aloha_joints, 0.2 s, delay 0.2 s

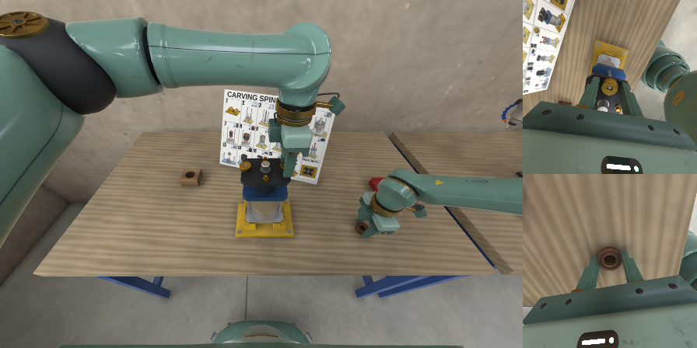R joints 99 62 -124 112 -123 70 -56, 410 -327 15, 0 0 -100, -100 -1 0, 40. L joints 116 1 -97 83 140 -103 26, 452 -59 257, 0 0 -100, -100 -5 0, 38. Torso joints 293. Base. Head 0 48. Camera 163 0 547, 67 0 -74, 0 -100 0
[2.026, 0.023, -1.697, 1.457, 2.445, -1.803, 0.448, 0.34, 1.734, 1.085, -2.159, 1.959, -2.151, 1.220, -0.977, 0.37, 0.293, 0.000, 0.000, 0.000, 0.001, 0.839]

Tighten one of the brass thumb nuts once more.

[2.021, 0.025, -1.699, 1.460, 2.439, -1.799, 0.447, 0.00, 1.733, 1.085, -2.159, 1.959, -2.152, 1.217, -0.975, 0.28, 0.293, 0.000, 0.000, -0.001, 0.001, 0.839]
